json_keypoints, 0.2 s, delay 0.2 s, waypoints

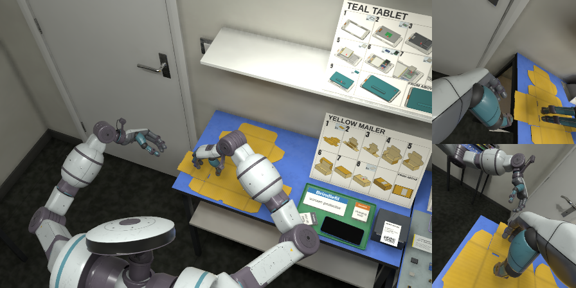R 735 13 865, 0 0 -100, 17 99 0, 70, tips 21 12 154, 30 103 155, 6 104 155. L 760 255 870, -18 -87 -45, -88 -6 47, 45, tips 22 -26 154, 30 -90 155, 6 -91 154. Base. Camera -277 -493 2487, 56 25 -79, 34 -94 -6
{"right": {"points": [734.6, 13.0, 984.5, 727.4, -31.2, 864.4, 742.4, 57.9, 864.7], "thumb": [21.5, 12.4, 153.5], "index": [30.1, 102.6, 154.5], "middle": [5.7, 103.8, 154.7]}, "left": {"points": [781.3, 359.8, 924.7, 731.5, 252.9, 885.2, 788.5, 257.1, 855.1], "thumb": [21.6, -25.5, 153.5], "index": [29.6, -90.1, 154.8], "middle": [5.9, -91.0, 154.3]}, "base": [0.0, 0.0, 0.000]}

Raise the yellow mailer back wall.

{"right": {"points": [726.5, 30.2, 985.6, 723.2, -14.8, 865.5, 730.0, 75.7, 865.7], "thumb": [21.6, 12.3, 153.6], "index": [30.1, 102.8, 154.6], "middle": [5.7, 103.9, 154.6]}, "left": {"points": [794.7, 351.9, 903.7, 748.6, 239.0, 879.6, 796.1, 247.7, 836.0], "thumb": [21.7, -25.2, 153.6], "index": [29.6, -90.3, 154.8], "middle": [6.0, -90.5, 154.4]}, "base": [0.1, 0.1, 0.000]}
